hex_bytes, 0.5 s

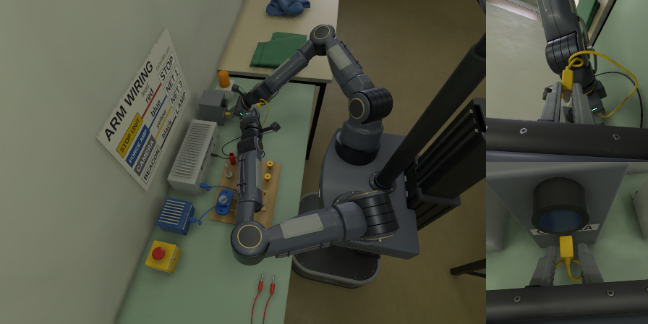R -140 939 848, -69 71 16, 23 0 97, 28. L -18 760 702, 8 24 97, 23 94 -25, 13. Base. Camera 982, -7 85 52, 100 8 0

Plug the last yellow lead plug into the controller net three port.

8AB81849A8FE801781B607CD7ED80F7E97DE7FBFFF800800800
